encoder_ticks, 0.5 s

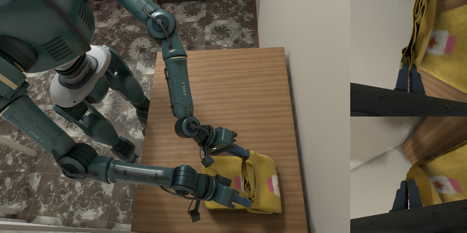R joints 49 14 -40 53 28 -37 115, 735 -160 154, 78 19 -60, -62 10 -78, 5. L joints 74 -11 -112 41 30 -57 17, 679 -30 155, 81 15 -57, -52 -24 -82, 5. Torso joints 493. Base. Camera 707 -277 921, -34 32 -89, 87 48 -16
2600,2208,1598,2648,2371,1632,3352,5,2886,1918,768,2513,2391,1400,2238,5,493,0,0,2048

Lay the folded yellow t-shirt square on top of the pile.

2587,2216,1601,2667,2363,1621,3360,0,2884,1923,769,2530,2390,1396,2239,0,493,0,0,2048
